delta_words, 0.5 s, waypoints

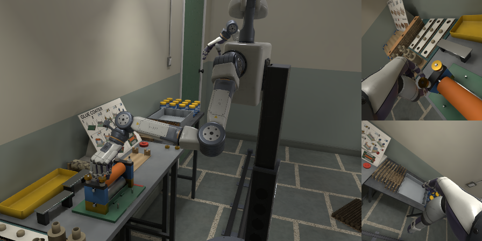R 209 185 1913, 0 100 0, -91 0 40, 96, tips 15 -12 123, 21 106 124, 4 106 125, -13 107 122, -28 104 102. L -269 540 976, 0 100 0, 66 0 75, 11, tips 10 -29 124, 19 -66 125, 6 -45 69, -10 -42 62, -22 -41 56. Base. Camera 701, 1 30 95, 100 -4 0

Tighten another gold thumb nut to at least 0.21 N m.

R right 0 L right 0 tipaway 0 close 11t497481497i505518495m500500500r500500500l500500500 B500500500
